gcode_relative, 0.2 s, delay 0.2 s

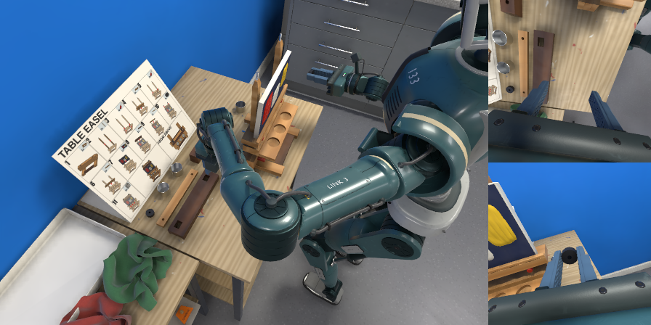R 417 -135 208, 98 9 -17, 9 -100 0, 24. L 415 353 184, -1 0 -100, -98 -18 1, 69. Base. Camera 89 699 921, 34 -46 -82, -80 -60 1

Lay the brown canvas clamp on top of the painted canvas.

T1 G91 G1 X0.0 Y0.0 Z0.0 A0.0 B0.0 C0.0 S0.5
T2 G91 G1 X19.8 Y7.1 Z-28.0 A0.4 B0.0 C0.5 S68.7
